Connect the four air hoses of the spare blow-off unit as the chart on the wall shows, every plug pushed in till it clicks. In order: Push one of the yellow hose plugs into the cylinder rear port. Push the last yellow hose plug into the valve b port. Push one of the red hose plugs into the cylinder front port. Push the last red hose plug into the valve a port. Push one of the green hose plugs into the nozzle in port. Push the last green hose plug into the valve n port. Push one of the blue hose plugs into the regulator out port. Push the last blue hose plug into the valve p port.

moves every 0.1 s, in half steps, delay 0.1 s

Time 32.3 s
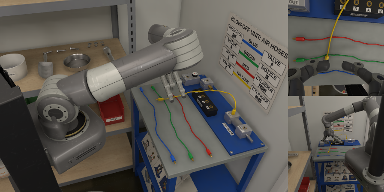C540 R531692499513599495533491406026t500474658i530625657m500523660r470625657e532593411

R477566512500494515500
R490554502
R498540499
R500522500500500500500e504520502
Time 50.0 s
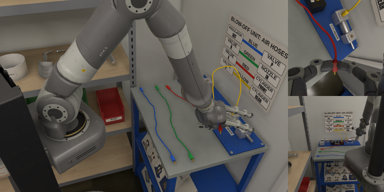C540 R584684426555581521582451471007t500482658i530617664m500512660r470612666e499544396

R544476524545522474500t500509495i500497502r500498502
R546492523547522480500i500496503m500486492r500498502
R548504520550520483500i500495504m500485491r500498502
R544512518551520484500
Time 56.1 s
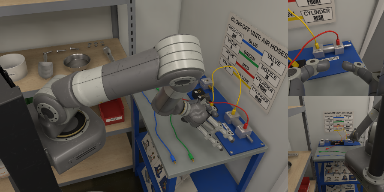C540 R581687438585551512507513401026t500474658i530621660m500524660r470625657e523574372

R406482562507528538500i500503497e466436570
R422492585506528540500e478458578
R436500602508528541500e493482578
R443504615508528541500e507504576
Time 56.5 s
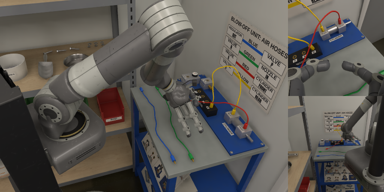C540 R561684453569573500481517403026t500474658i530625657m500523660r470625657e516560386

R442506621509528544500e515520573
R443508625510528544500e520534571
R445506625510528542500e523544570
R451512623510528542500e526558569
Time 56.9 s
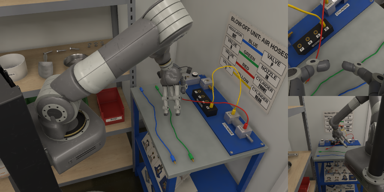C540 R546686482538592492453512413026t500474658i530625657m500523660r470624657e520566406

R457520619511528543500e529570566
R476536606510526540500e532584561
R498554585510524535500e532594550
R517564558509520528500e529592533
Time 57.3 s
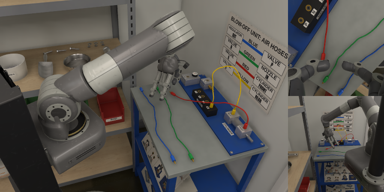C540 R540693503511599493436501424026t500474658i530625657m500523660r470624657e525579418

R531562534508514521500e525582518
R532552517506508511500
R525540512
R515524507
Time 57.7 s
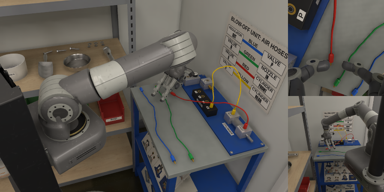C540 R545705510496600496429494430026t500474658i530625657m500523660r470624657e529596424

R506508501
R503500499
R503500499500500500500
R500500500
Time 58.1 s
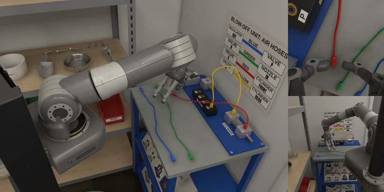C540 R546707511497600497429495430026t500474658i530625657m500523660r470624657e530599425

hold
R498510504500502500500
R497528512500504500500
R496536514
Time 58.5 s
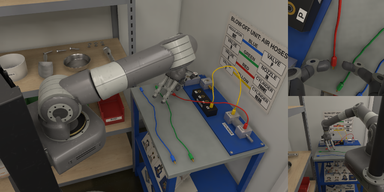C540 R546709511496600496428495431026t500474658i530625657m500523660r470624657e530600425

R497532507
R500522500
R500514500
hold
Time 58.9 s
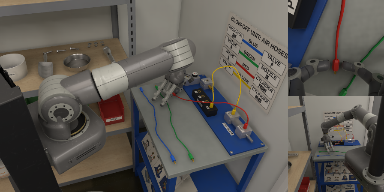C540 R546715513496600496428495431026t500474658i530625657m500523660r470624657e530604428

R499502502
R500502500
hold
Rt500501500m500498499
Rt500504500m500495499
Rm500495500
Rt500504500m500495500
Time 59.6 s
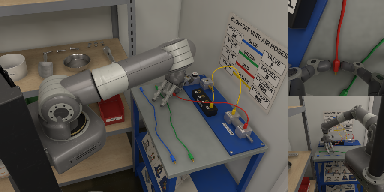C540 R546715513496600497428495431021t500477657i530625657m500521660r470624657e530604428

Rt500503500m500495500
Rt500503500m500495500
Rt500503500m500495500
Rt500503500m500500501
